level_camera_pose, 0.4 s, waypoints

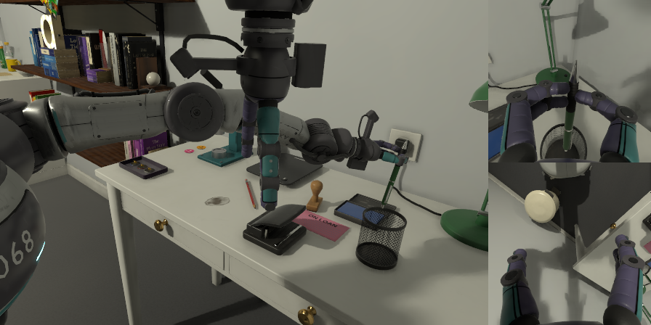R 17 109 257, 0 100 0, -7 0 100, 83, tips 0 -50 96, 8 49 97, -8 49 97. L 297 214 578, 97 18 15, 15 0 -99, 5, tips 0 10 84, 8 -6 84, -8 -6 84. Camera 441, 1 38 93, 100 -3 0
R504527314500600500493500600083t500500500i500500500m500500500 L574554395597518515515500401005t500500500i500500500m500500500

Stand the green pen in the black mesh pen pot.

R504542314 L574569395597518515515500401000t500493496i500504497m500504498
